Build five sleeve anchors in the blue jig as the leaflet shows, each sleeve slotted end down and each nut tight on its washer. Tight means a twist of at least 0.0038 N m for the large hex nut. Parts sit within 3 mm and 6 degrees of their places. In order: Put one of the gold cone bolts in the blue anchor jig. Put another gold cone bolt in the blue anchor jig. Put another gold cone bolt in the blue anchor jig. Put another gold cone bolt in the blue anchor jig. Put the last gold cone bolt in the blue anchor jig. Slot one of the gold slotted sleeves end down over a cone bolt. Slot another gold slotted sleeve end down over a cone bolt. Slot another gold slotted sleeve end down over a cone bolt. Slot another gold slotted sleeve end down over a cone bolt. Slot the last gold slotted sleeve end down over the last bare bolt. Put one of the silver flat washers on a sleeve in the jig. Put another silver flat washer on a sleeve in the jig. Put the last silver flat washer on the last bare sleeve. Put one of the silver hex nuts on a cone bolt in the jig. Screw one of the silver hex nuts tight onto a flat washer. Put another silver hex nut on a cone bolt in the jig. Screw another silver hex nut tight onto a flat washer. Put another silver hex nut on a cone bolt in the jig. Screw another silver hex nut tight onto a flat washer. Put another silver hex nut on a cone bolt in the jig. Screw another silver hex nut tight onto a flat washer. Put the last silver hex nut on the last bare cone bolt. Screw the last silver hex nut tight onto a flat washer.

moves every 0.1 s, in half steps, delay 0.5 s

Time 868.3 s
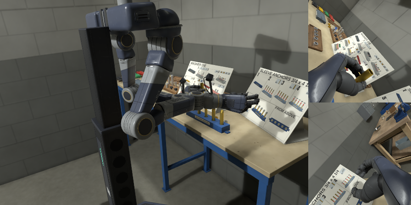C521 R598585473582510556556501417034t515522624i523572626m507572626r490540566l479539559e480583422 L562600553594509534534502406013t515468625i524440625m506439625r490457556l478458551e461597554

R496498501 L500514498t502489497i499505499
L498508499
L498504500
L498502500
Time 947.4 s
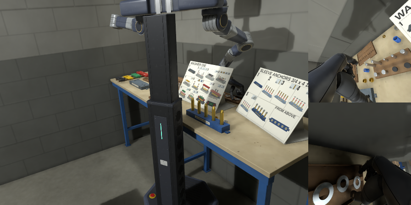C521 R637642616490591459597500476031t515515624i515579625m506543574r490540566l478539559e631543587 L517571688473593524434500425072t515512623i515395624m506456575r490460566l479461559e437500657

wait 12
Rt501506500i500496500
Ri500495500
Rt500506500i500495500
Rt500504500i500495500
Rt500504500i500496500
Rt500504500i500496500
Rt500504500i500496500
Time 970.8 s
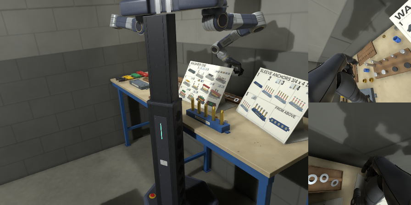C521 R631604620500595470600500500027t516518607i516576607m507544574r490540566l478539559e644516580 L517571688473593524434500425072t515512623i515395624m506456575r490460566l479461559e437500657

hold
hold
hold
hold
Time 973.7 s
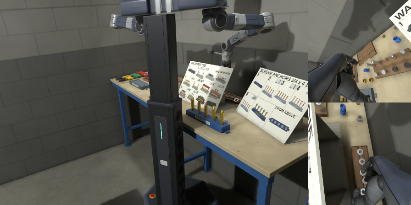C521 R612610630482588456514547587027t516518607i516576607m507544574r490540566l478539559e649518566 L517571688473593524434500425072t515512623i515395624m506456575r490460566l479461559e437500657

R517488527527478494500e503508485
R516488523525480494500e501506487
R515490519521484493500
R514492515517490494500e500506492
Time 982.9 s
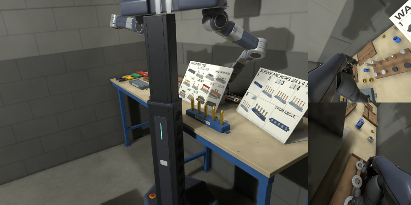C521 R621643648500600500465500594026t516518607i516575607m507544574r490540566l478539559e639550560 L517571688473593524434500425072t515512623i515395624m506456575r490460566l479461559e437500657

hold
R500502498t501500500
hold
hold
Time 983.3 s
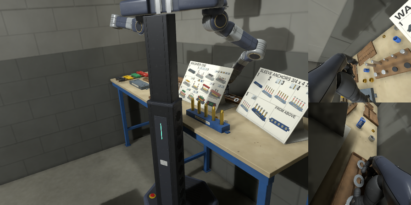C521 R621645648500600500465500594026t516518607i516575607m507544574r490540566l478539559e638551560 L517571688473593524434500425072t515512623i515395624m506456575r490460566l479461559e437500657

hold
Rt500501500
Ri500501501
hold
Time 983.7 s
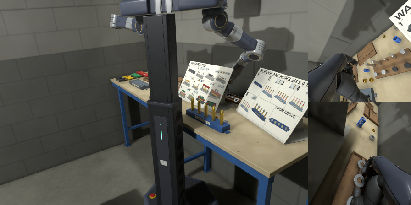C521 R621645648500600500465500594025t516519606i516575607m507544574r490540566l478539559e637552560 L517571688473593524434500425072t515512623i515395624m506456575r490460566l479461559e437500657

hold
hold
hold
Rt500499500
hold
hold
Rt500499501i499501502
Rt500500501
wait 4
Ri499502501
Rt499500499
hold
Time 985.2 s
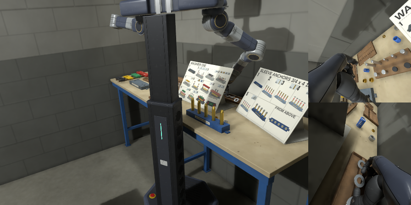C521 R620645648500600500465500594025t516519606i516574608m507544574r490540566l478539559e637552560 L517571688473593524434500425072t515512623i515395624m506456575r490460566l479461559e437500657

hold
Ri499503501
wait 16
Rt501504500i500496500
Ri500495500
Ri501495500
Rt501502500i501495500
Ri500495500
Rt500503500
Ri500496501
Rt499500500i500499500
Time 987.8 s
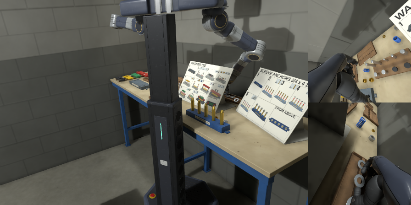C521 R620645648500600500465500594022t516521606i517573607m507544574r490540566l478539559e637552560 L517571688473593524434500425072t515512623i515395624m506456575r490460566l479461559e437500657

Rt500502499i500497499m500500498r500500498l501500498
Rt501503499m500500497r500500497
Rt501504499i501496499m500500497l501500497
Rm500500497r500500497
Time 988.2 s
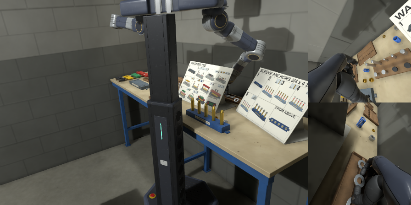C521 R620645648500600500465500594017t517523606i517567607m507544574r490540566l478539559e637552560 L517571688473593524434500425072t515512623i515395624m506456575r490460566l479461559e437500657

Rm500500497r500500497l500500497
Rm500500497
Rm500500497r500500497l500501498
hold
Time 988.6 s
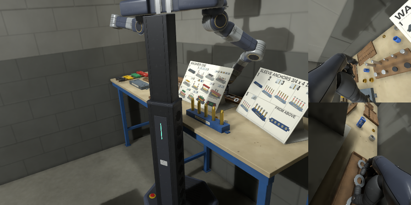C521 R621645648500600500465500594016t517524606i517567607m507544572r490540564l479539558e637552560 L517571688473593524434500425072t515512623i515395624m506456575r490460566l479461559e437500657

Rm500500497r500501498l500501498
hold
hold
Rm500501499r499501499l500501499
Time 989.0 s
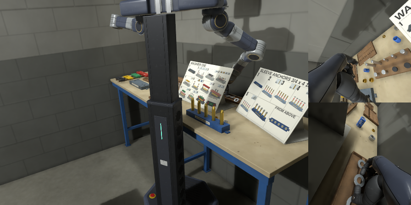C521 R621645648500600500465500594016t517524607i518567607m507544569r490540561l479539555e637552560 L517571688473593524434500425072t515512623i515395624m506456575r490460566l479461559e437500657

hold
hold
hold
hold
hold
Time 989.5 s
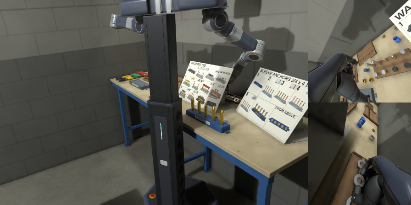C521 R621645648500600500465500594016t517524607i518567607m507544564r490541558l478541552e637552560 L517571688473593524434500425072t515512623i515395624m506456575r490460566l479461559e437500657

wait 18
R497500497
R497498497
R498496499
R500496498
R500496498
R500494498
hold
hold
hold
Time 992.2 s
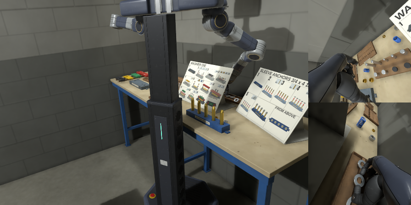C521 R620645648500600500465500594016t517525607i518567608m507545564r490542557l478541552e638552560 L517571688473593524434500425072t515512623i515395624m506456575r490460566l479461559e437500657

hold
hold
hold
hold
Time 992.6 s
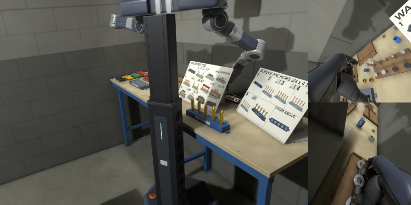C521 R620644648500600500465500594016t517525607i518567608m507545564r490542557l478541552e638551560 L517571688473593524434500425072t515512623i515395624m506456575r490460566l479461559e437500657

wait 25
R500496498
R500494498
R499492496e505490503
R499490496
R500486498
R500484498
R500484498
R498486499
R498486499
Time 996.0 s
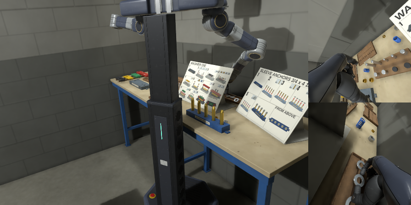C521 R620644648500600500465500594016t517525607i518567608m507545564r490542557l478541552e639550560 L517571688473593524434500425072t515512623i515395624m506456575r490460566l479461559e437500657

R500488498
R500492498
R500494498
hold
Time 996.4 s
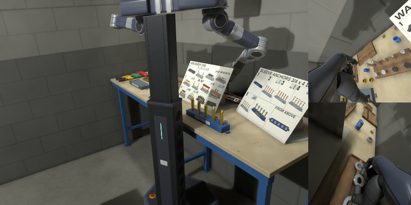C521 R621641648500600500465500594016t517525607i518567608m507545564r490542557l478541552e640548559 L517571688473593524434500425072t515512623i515395624m506456575r490460566l479461559e437500657

hold
hold
hold
hold
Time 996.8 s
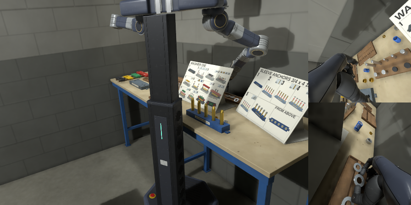C521 R621638648500600500465500594016t517525607i518567608m507545564r490542557l478541552e641546559 L517571688473593524434500425072t515512623i515395624m506456575r490460566l479461559e437500657

hold
hold
hold
Rt501503498i500496499r500501500
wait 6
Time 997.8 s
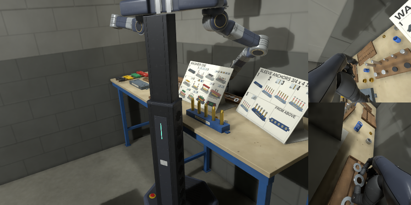C521 R621638648500600500465500594016t517525607i518568608m507545564r490542557l478541552e641546559 L517571688473593524434500425072t515512623i515395624m506456575r490460566l479461559e437500657

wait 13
R498494499
R500486498
R501478498
R501470498t499502499i501495498e513476503
R502464500
R502458500
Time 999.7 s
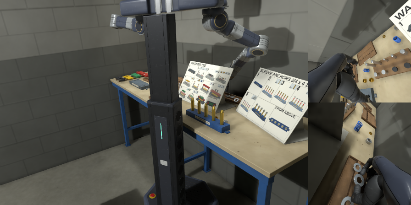C521 R621638648500600500465500594016t518525606i517568608m507545564r490542557l478541552e641546559 L517571688473593524434500425072t515512623i515395624m506456575r490460566l479461559e437500657

R502454500
R500450500e516462500
R500444498
R500440498
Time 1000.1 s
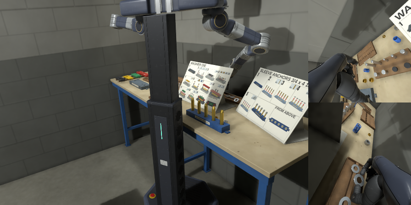C521 R621634648500600500465500594016t518525606i517568608m507545564r490542557l478541552e643542559 L517571688473593524434500425072t515512623i515395624m506456575r490460566l479461559e437500657

R499438496e513456495
R499436494500502500500
R500436490500506500500
R502436483500508500500e510448483
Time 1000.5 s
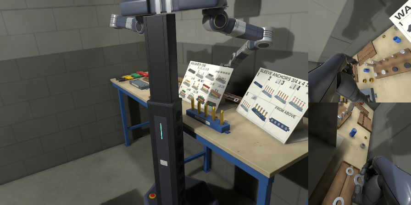C521 R621624649500600500465500594016t518525607i517568608m507545564r490542557l478541552e647535559 L517571688473593524434500425072t515512623i515395624m506456575r490460566l479461559e437500657

R506436474500512500500
R509438469500514500500
R510440465500516502500e506446464
R512440462500518502500
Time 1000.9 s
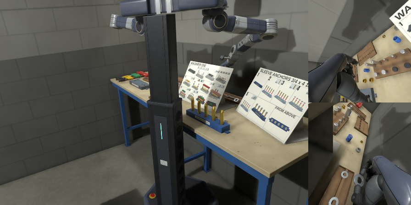C521 R621609648500600500466500594016t518525607i517568608m507545564r490542557l478541552e651522556 L517571688473593524434500425072t515512623i515395624m506456575r490460566l479461559e437500657

R513446460500520500500
R514452456500520500500
R517460451498522500500
R522466446498524500500e487464445
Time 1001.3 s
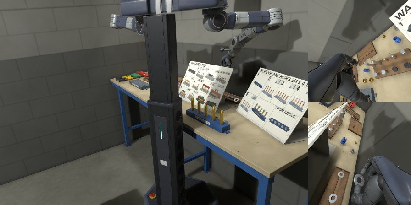C521 R623596643501600500474500596016t518525607i517568608m507545564r490542557l478541552e652512551 L517571688473593524434500425072t515512623i515395624m506456575r490460566l479461559e437500657

R523470441500524500500
R525474439500526500500
R525476439500526500500
R525476439500524500500e474474440
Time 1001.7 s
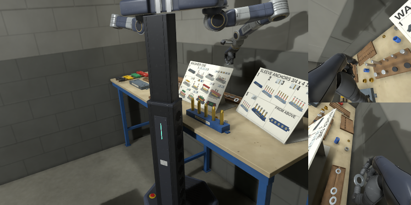C521 R627583633500600501491499600016t518525607i517568608m507545564r490542557l478541552e651499537 L517571688473593524434500425072t515512623i515395624m506456575r490460566l479461559e437499657

R522478446498522500500
R516482455498520500500
R511488469500514500500
R508492480500508500500e488506476
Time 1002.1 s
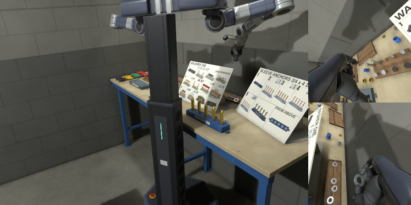C521 R631578622500600500508500600016t518525607i517568608m507545564r490542557l478541552e648494526 L517571688473593524434500425072t515512623i515395624m506456575r490460566l479461559e437500657

R504494489
hold
hold
hold
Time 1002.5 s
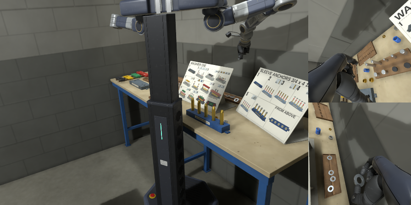C521 R636573610500600500525500597016t518525607i517568608m507545564r490542557l478541552e642490514 L517571688473593524434500425072t515512623i515395624m506456575r490460566l479461559e437500657

hold
hold
Rt499502499i501494497
hold
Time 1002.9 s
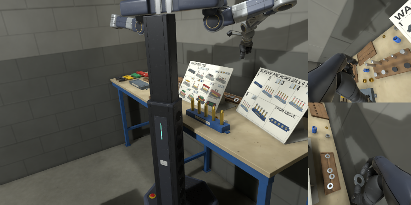C521 R637572608500600500529500596016t518525607i517568608m507545564r490542557l478541552e640490510 L517571688473593524434500425072t515512623i515395624m506456575r490460566l479461559e437500657

hold
hold
hold
hold
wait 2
